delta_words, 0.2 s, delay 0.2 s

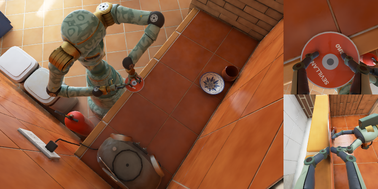R -109 1091 450, 97 0 23, 0 -100 0, 0, tips 0 -4 96, 0 3 96. L -53 1080 451, 16 94 -30, -88 0 -47, 39, tips 0 24 97, 0 -26 97. Camera 1093, -1 94 34, 100 1 0

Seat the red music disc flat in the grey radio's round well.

R up 1 away 1t500514492i500483490 L right 17 up 49 away 14 tipaway 0 close 2t500500500i500501499
